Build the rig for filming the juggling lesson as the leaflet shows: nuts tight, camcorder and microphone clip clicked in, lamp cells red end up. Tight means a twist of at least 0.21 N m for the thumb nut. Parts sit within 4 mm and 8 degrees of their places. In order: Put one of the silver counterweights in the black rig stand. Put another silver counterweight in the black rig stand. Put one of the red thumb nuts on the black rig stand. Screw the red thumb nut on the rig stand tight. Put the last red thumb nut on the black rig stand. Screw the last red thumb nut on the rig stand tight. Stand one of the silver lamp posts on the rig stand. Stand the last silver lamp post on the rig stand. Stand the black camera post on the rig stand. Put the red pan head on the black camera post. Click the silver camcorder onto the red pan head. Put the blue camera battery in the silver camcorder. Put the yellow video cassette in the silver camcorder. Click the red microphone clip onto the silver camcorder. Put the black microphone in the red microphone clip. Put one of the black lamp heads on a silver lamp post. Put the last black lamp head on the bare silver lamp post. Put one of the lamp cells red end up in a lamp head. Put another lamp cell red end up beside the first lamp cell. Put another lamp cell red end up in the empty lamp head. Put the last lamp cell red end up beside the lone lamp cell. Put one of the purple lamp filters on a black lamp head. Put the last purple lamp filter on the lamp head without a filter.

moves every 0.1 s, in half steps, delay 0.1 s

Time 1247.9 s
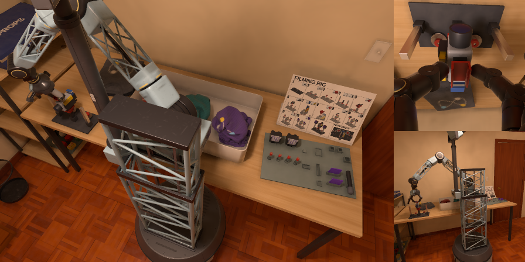C553 R317739489507595529408495538033t500471675i530603672m500527677r470604672e403601464

Ri500515489r500515489
Ri500513490r500510492
Rr500506495
Ri500505496r500503497
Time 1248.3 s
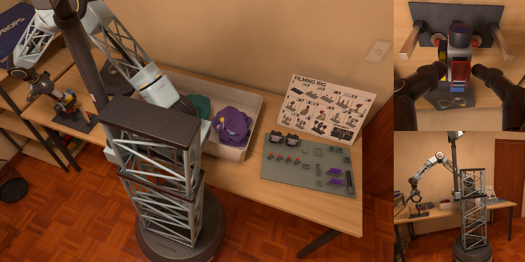C553 R317739489507595529408495538036t500469676i530621660m500528678r470622659e403601464

hold
R502492501t500497500m500503500
R503478499t500493500m500507500
R504458500t500490500m500510500
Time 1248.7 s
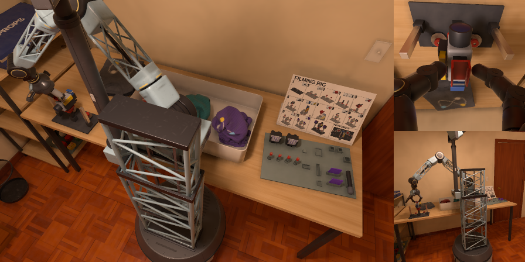C553 R317738489507595529408495538039t500468676i530624657m500530678r470624657e404601464

R508438502t500489500m500511500
R533438514t500489500m500511500
R576458532t500488500m500511500
R621480549t500488500m500511500
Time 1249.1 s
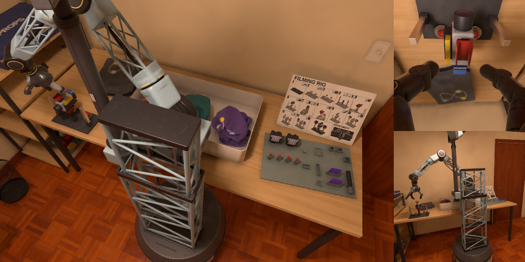C553 R322727491506595529408494538064t500456676i530624657m500543678r470624657e410595462

R649490556t500487500m500512500
R670492561498502499500t500488500m500512500
R687496567498506499500t500488500m500512500
R695498574496512500500t500488500m500511500
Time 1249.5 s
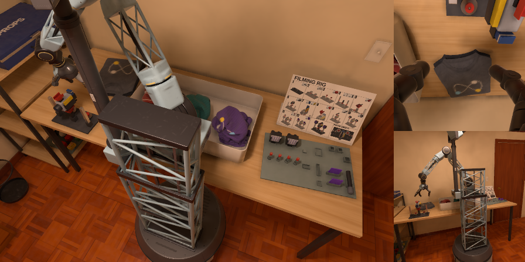C553 R353725502506595529408494539093t500442676i530624657m500557679r470624657e429583461

R694500573496518500500t500488500m500511500
R688502570496522500500t500488499m500511499
R680500564494522499500t500487499m500511499
R673496560494522499500t500488500m500509500
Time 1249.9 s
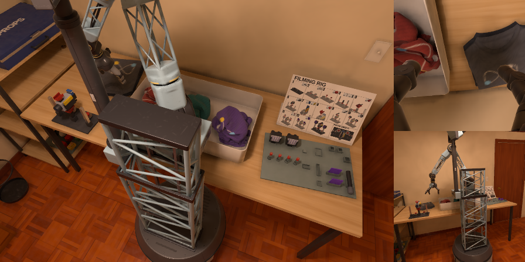C553 R392725517508596526414494550120t500428676i530624657m500571678r470624657e450574457

R668494556496520500500t500492500
R665492548497520501500t500497500m500502500
R665490539496520498500
R667494531496522498500
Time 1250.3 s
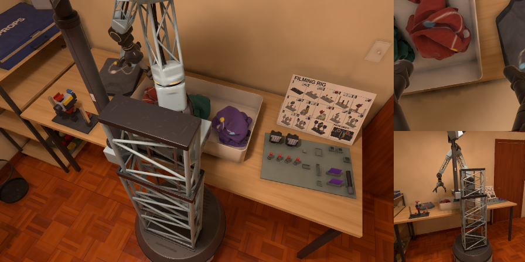C553 R427724527510597521422494562136t500419676i530624657m500578678r470624657e465569454

R669502521496522500500
R671506513497522501500
R670504497497520501500
R667500485497518501500
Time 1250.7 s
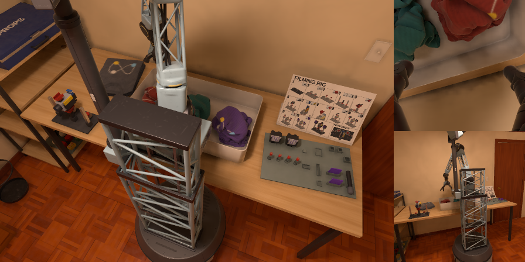C553 R462724531512598517432496573136t500419676i530624657m500578678r470624657e476567450

R665500475497518501500
R661500470497518501500
R657502464496520500500
R656502461496520500500
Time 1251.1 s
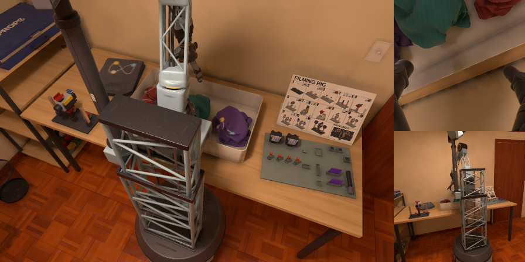C553 R495725525512598513441496581136t500419676i530624657m500578678r470624657e486566445

R653504453497518501500
R653506445497518501500
R649504438497518501500
R646502432497520501500
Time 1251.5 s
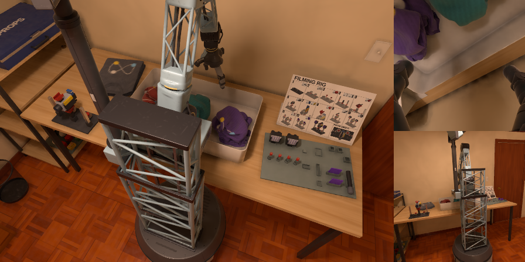C553 R527726515511599510453497588136t500419676i530624657m500578678r470624657e495566441

R643498429497520501500
R643496424497518501500
R643498420497518501500
R643500413496518503500
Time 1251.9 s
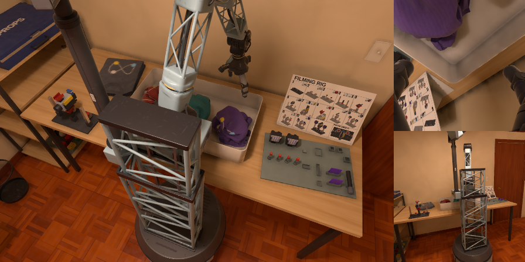C553 R556725500510599507465497593136t500419676i530624657m500578678r470624657e504566437

R646498408496520503500
R653496402497522501500
R657492398497522501500
R664492388496522503500
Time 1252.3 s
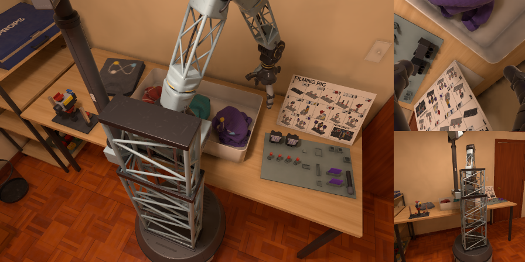C553 R587725480508600504478497598136t500419676i530624657m500578678r470624657e516569434

R671492378496524503500
R677496363498526504500
R675502351498526504500
R675504342498526504500
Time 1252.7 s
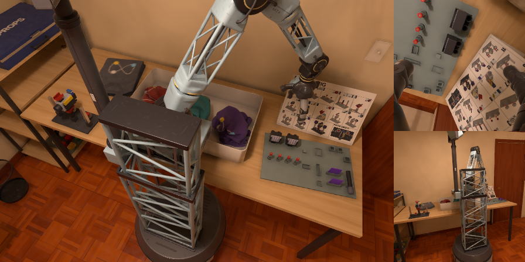C553 R622723454505600502496498600136t500419676i530624657m500578678r470624657e534575428

R674502346498526504500
R667500356498526504500
R652504369499524502500
R639512380497520501500
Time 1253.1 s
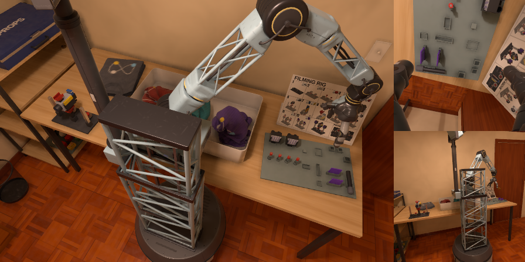C553 R656724422501600501514499599136t500419676i530624657m500578678r470624657e556589419

R625524391498514499500
R613536403498510499500
R597556413498508499500
R568602437499504497500
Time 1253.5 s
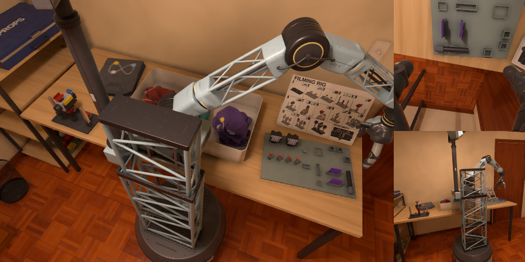C553 R681729400499600500524500597136t500419676i530624657m500578678r470624657e576607410

R538642463
R516652485
R505632498
R500608504
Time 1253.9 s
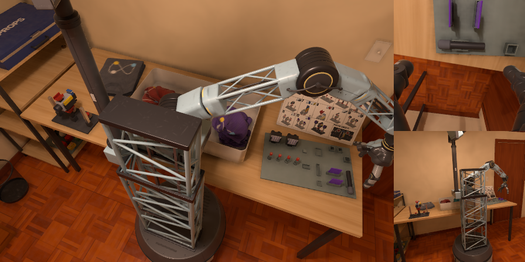C553 R689756391499600500525500597136t500419676i530624657m500578678r470624657e589627404

R501586507
R503562508
R501540507
R500518504
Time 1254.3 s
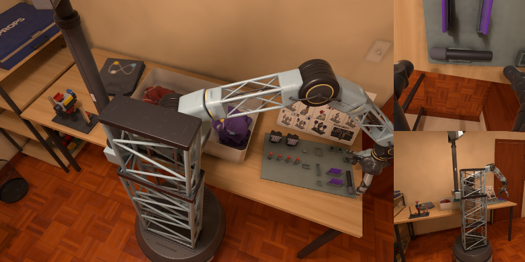C553 R689773392499600500525500597136t500419676i530624657m500578678r470624657e594638404

hold
hold
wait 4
R497500501
hold
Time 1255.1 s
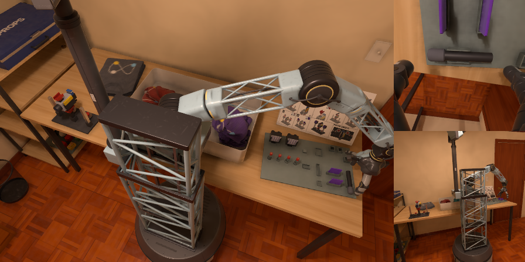C553 R689774392500600500524500597136t500419676i530624657m500578678r470624657e594639404

hold
R500498500
hold
R501502503502500501500
R502508505
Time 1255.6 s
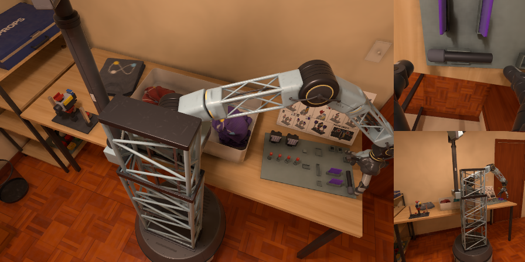C553 R689774393500600500524500597136t500419676i530624657m500578678r470624657e594639404

R505516504502500501500
R503522504
R502528501
R502532501
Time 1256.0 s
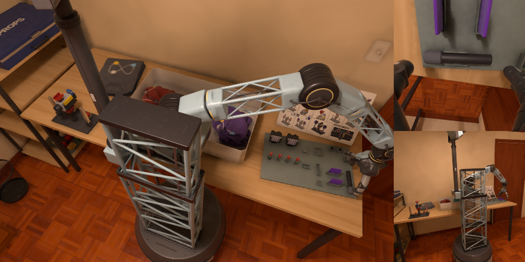C553 R689778393499600501525499597136t500419676i530624657m500578678r470624657e595642403

R502530501
R500526500
R498518499
hold
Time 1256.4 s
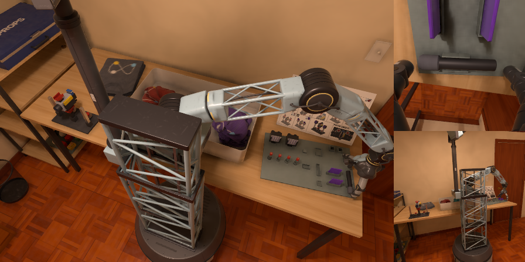C553 R690784393499600501525499597136t500419676i530624657m500578678r470624657e597646403

hold
hold
hold
R500502500
R500506500
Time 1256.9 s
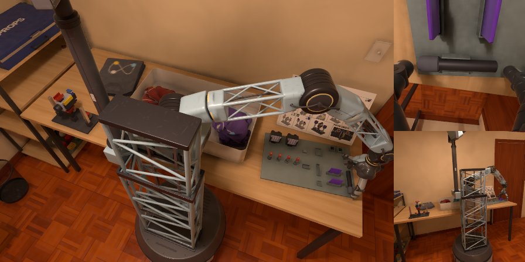C553 R690784393500600501524499597136t500419676i530624657m500578678r470624657e597646403

R500510500
R498510499
R498508499
R497508501
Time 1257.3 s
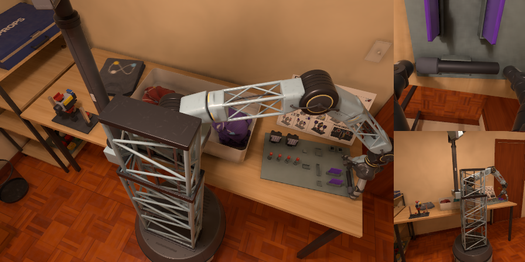C553 R690786393499600501524499597136t500419676i530624657m500578678r470624657e597648403

R499506502
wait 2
R498500499t500503500
R496502498t500506500m500496500
Rt500506500m500495500
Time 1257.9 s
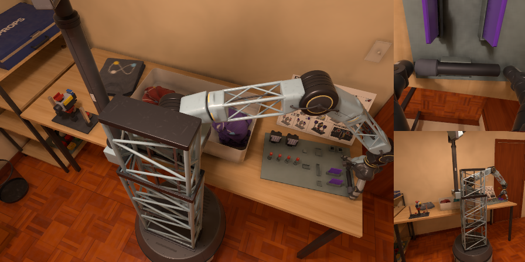C553 R690787393500600501524499597135t500420676i530624657m500578678r470624657e598648403

Rm500495500
Rm500495500
Rt500501500m500495500
Rt500498500m500499500
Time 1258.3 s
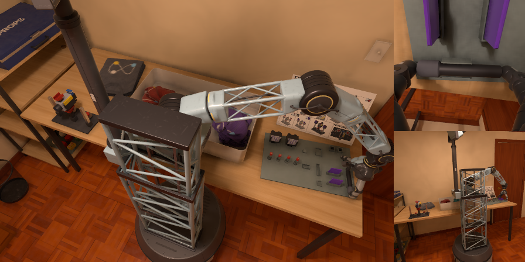C553 R689787393500600501524499597124t500425676i530624657m500572678r470624657e597648403

Rt500504501i500498502m500492501r500498502
Rt500511502i500493506m500484502r500493506
Rt500515502m500478502r500493506
Ri500492506r500492506
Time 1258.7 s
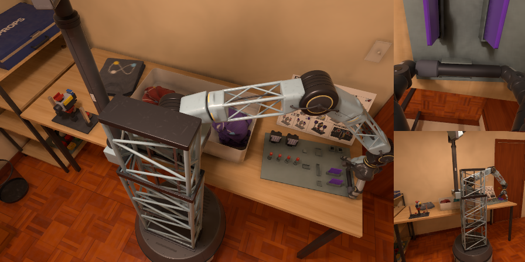C553 R689787393500600501524499597121t500425676i530620661m500570678r470621660e597648403

Rt500516502i500492506m500477501r500492506
Ri500492506r500492506
Ri500492505r500492505
Ri500492505r500492505
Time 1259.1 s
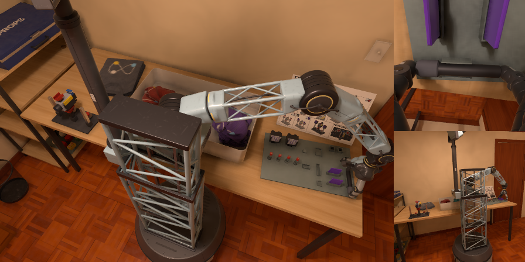C553 R689787393500600501524499597120t500426676i530611668m500569678r470611668e597648403

R500498500i500492505r500492505
R500496500i500492505r500492505
R500492500t500516501i500493503r500493504
R499488502
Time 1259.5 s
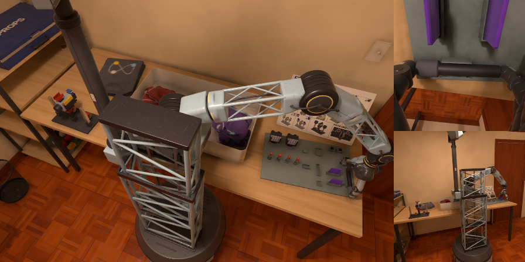C553 R689787393499600501524499597120t500426676i530601674m500569678r470601674e597648403

R499482502i500497501
R500478500t500514502i500497501m500476501r500498501
R501472498
R500464500
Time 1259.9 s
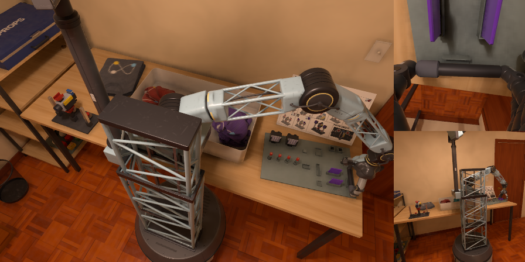C553 R689783393500600501524499597120t500426676i530596675m500569678r470598675e597646403

R499448502
R499440502
R500456500
R498484499
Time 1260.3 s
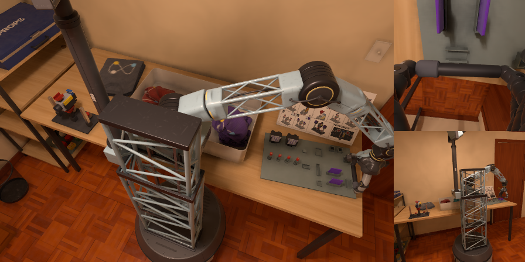C553 R689773393500600501524499597120t500426676i530595676m500569678r470597676e594639403

hold
hold
R497484501
R497466501
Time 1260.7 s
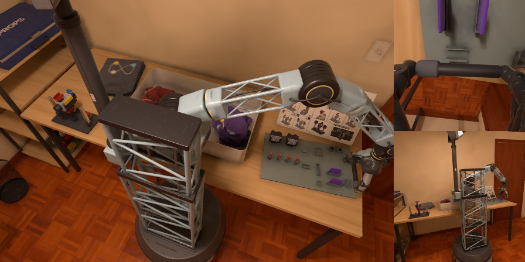C553 R689772393500600501524499597120t500426676i530595676m500569678r470597676e594638403

R500444500
R497428501
R496402505
R488382512
